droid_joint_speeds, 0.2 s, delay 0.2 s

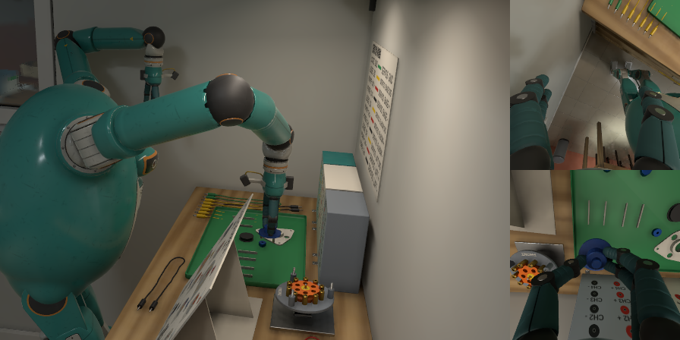R joints 123 73 -117 111 -71 64 161, 439 -247 142, 0 0 -100, 33 95 0, 22, tips 0 -19 145, 12 19 146, -12 19 146. L joints 85 123 -49 132 -55 96 -53, 253 375 298, 0 0 -100, 0 -100 0, 126, tips 0 75 145, 12 -74 147, -12 -74 147. Torso joints 469. Base. Camera -51 -1385 691, 34 89 -31, 94 -34 7

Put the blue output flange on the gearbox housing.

[0.03, 0.34, -0.30, -0.47, 0.15, 0.04, -0.03, 0.95, 0.000, 0.000, 0.000, 0.000, 0.000, 0.000, 0.000, 0.000, 0.000, 0.00, 0.00, 0.00, 0.00, 0.00, 0.00, 0.00, 0.00, 0.000, 0.000, 0.000, 0.000, 0.000, 0.000, 0.000, 0.000, 0.000, 0.000, 0.000, 0.000, 0.00]
